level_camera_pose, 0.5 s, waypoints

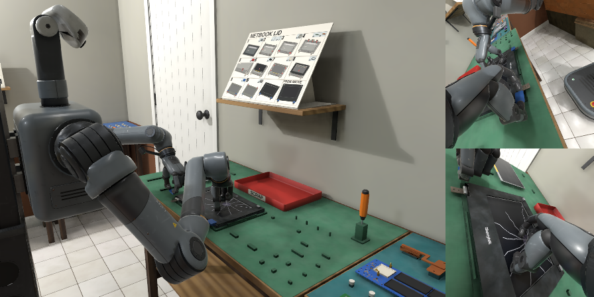R -18 491 1068, -1 100 3, 21 -2 98, 22, tips 17 19 109, 26 72 109, 6 44 75, -13 40 67. L -198 475 1174, -4 100 -8, -69 3 72, 13, tips 16 -25 108, 26 -65 110, 6 -44 64, -13 -42 57. Base. Camera 502, 0 25 97, 100 2 0
R495623517499600503521498598022t500500500i500500500m500500500r500500500 L450619544496600492431503572013t500500500i500500500m500500500r500500500 B500500500

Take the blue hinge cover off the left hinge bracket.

R492617505494600501489498599022t500500499 L443625553495600492431503572000t502488495i499514493m500499499
